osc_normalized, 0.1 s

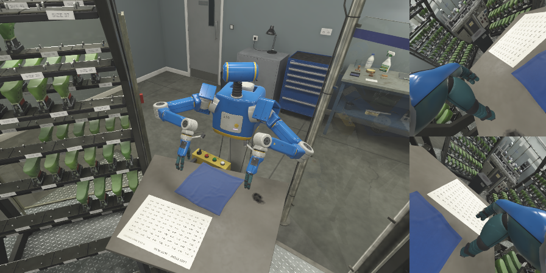R 584 -109 221, 0 0 -100, 100 2 0, 84, tips 15 -3 125, 21 95 127, 4 98 125. L 556 268 230, 0 0 -100, -100 -2 0, 84, tips 15 2 125, 21 -96 126, 4 -98 125. Base. Camera 1395 419 1116, -72 -35 -59, -44 90 0

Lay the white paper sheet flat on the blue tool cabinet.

[0.069, -0.037, -0.054, -0.005, 0.010, 0.009, -0.60, 0.000, -0.051, -0.018, -0.001, 0.053, -0.012, 0.000, 0.000, 0.000, 0.078, -0.105, -0.065, 0.000, 0.000, 0.000, -0.69, 0.000, 0.000, 0.000, 0.000, 0.018, 0.000, 0.000, 0.000, 0.000, 0.000, 0.000, 0.000]
